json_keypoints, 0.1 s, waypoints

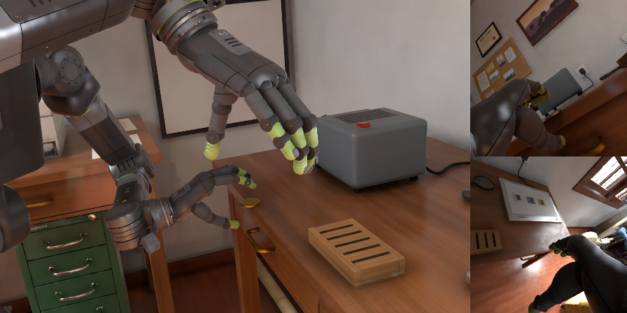R 594 20 221, 0 0 -100, 100 0 0, 96, tips 15 -12 123, 21 106 124, 4 106 125, -13 107 122, -28 104 102. L 399 316 5, 62 63 -46, -33 -33 -89, 73, tips 15 -3 125, 21 -91 125, 4 -90 125, -12 -92 122, -27 -92 108. Camera 812 -413 378, -47 83 -31, 88 47 -10
{"right": {"points": [594.5, 20.2, 341.3, 536.2, 19.9, 221.5, 652.2, 20.0, 221.2], "thumb": [14.9, -11.9, 123.1], "index": [21.1, 105.6, 124.2], "middle": [3.9, 106.2, 125.3], "ring": [-12.6, 106.7, 121.6], "little": [-28.2, 104.3, 102.2]}, "left": {"points": [324.5, 240.9, 60.9, 384.3, 301.1, -35.8, 414.6, 331.5, 46.2], "thumb": [15.1, -3.0, 124.7], "index": [21.1, -90.7, 125.1], "middle": [4.1, -90.5, 125.3], "ring": [-12.4, -91.5, 121.6], "little": [-27.3, -92.5, 107.8]}}

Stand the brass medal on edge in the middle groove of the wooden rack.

{"right": {"points": [594.8, 19.8, 341.4, 536.6, 19.6, 221.5, 652.6, 19.7, 221.3]}, "left": {"points": [321.7, 238.4, 49.9, 387.0, 304.4, -39.2, 412.3, 329.6, 46.4], "thumb": [15.2, -2.9, 125.0], "index": [21.0, -90.0, 124.3], "middle": [4.0, -90.4, 125.3], "ring": [-12.5, -91.6, 121.6], "little": [-27.2, -92.5, 107.8]}}
